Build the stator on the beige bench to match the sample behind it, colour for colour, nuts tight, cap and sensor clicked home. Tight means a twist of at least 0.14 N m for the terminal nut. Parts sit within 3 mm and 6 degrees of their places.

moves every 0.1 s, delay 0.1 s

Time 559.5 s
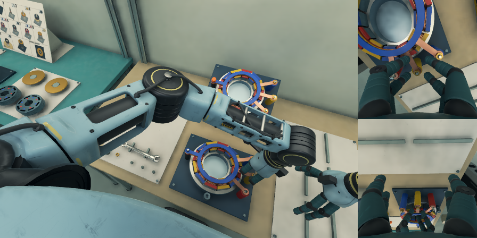C556 R598635276476597511462501408112t519434632i519566631m481566631r481434631e626552201 L562637292494600505567501574026t519521631i519479631m481479631r481521631e494565310

L495500490500429500500
L496500489500427500500
L498500489500426500500
L499499488500425500500e499509498
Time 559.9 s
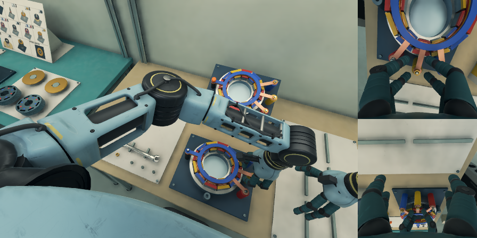C556 R598635276476597511462501408112t519434632i519566631m481566631r481434631e626552201 L561637289492600499496501600026t519521631i519479631m481479631r481521631e493568310

L502499489500425500500e499508497
L504499490500426500500e499508497
L506499492499426500500e499509497
L507499493499426500500e498509497
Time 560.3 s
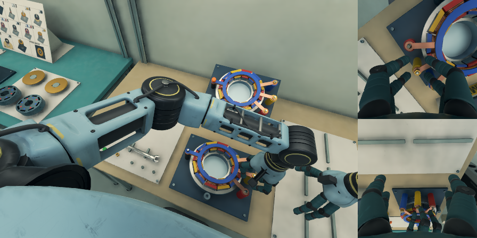C556 R598635276476597511462501408112t519434632i519566631m481566631r481434631e626552201 L562637286495600495433500574026t519521631i519479631m481479631r481521631e493570309

L508500495500425500500e498510497
L509500497500425500500e498510497
L509500499500426500500e498510497
L509500501500426499500e498509497
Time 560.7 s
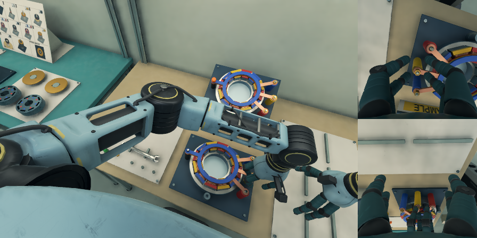C556 R598635276476597511462501408112t519434632i519566631m481566631r481434631e626552201 L566637285501600492400500493026t519521631i519479631m481479631r481521631e492574308

L509500503500426499500
L507501505500426499500
L506500507500425500500
L504500508500425500500
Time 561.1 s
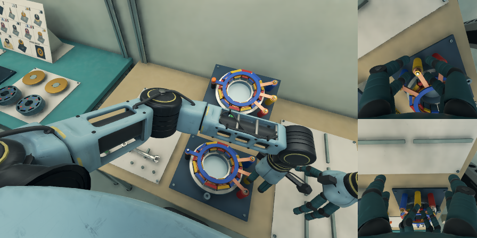C556 R598635276476597511462501408112t519434632i519566631m481566631r481434631e626552201 L569638287506600495435500424026t519521631i519479631m481479631r481521631e491577307

L503499510500425500500e499508496
L501499510501427499500e499507496
L499500510501430499500e500507496
L497501509501436500500
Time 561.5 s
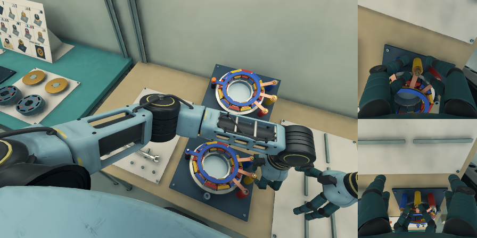C556 R598635276476597511462501408112t519434632i519566631m481566631r481434631e626552201 L570638290508600501509500400026t519521631i519479631m481479631r481521631e490580306

L495503507501445500500
L495503505501454500500
L496503503500465500500
L496503502500475500500
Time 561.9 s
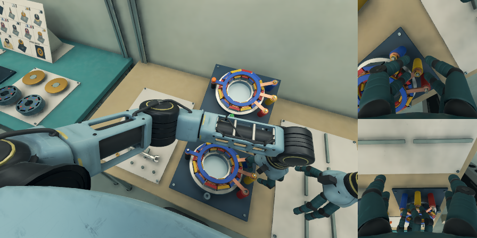C556 R598635276476597511462501408112t519434632i519566631m481566631r481434631e626552201 L569639292506600505555501417026t519521631i519479631m481479631r481521631e490582304

L497502501500485500500
hold
hold
hold
